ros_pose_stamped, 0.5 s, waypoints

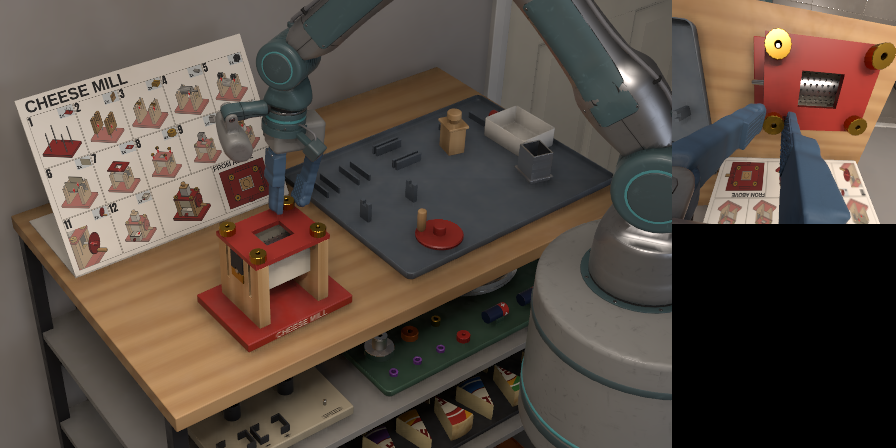R 477 337 156, 1 8 -100, 15 98 8, 24. Base. Camera -759 1073 1165, 67 -46 -59, -56 -83 1
pose: {position: {x: 0.4773, y: 0.3366, z: 0.1562}, orientation: {x: 0.077, y: 0.996, z: 0.041, w: 0.001}}
gripper: {position: 0.0241}
base: {forward: 0.0000, left: 0.0000, turn_left: 0.000}

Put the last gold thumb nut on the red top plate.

pose: {position: {x: 0.4827, y: 0.3356, z: 0.1556}, orientation: {x: 0.319, y: 0.947, z: 0.040, w: 0.014}}
gripper: {position: 0.0000}
base: {forward: 0.0000, left: -0.0002, turn_left: 0.000}
